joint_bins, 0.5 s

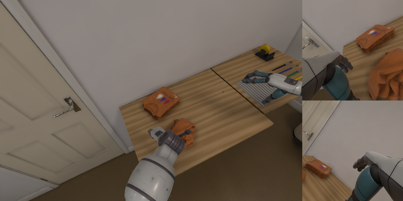R joints 78 69 -63 142 17 -51 66, 612 -136 1103, 52 23 -82, 75 33 57, 119, tips 21 -14 152, 30 130 154, 6 130 154. L joints 73 74 -65 124 38 -72 75, 628 378 921, 0 0 -100, -94 -33 0, 106, tips 22 5 154, 30 -120 155, 6 -121 154. Torso joints 480. Base. Camera 264 429 1734, 64 -9 -77, -32 -93 -16

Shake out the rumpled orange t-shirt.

128 128 128 128 128 128 128 255 128 128 128 128 128 128 128 128 128 127 122 127 132 123 121 134 227 128 128 128 128 128 128 128 128 128 128 128 128 128
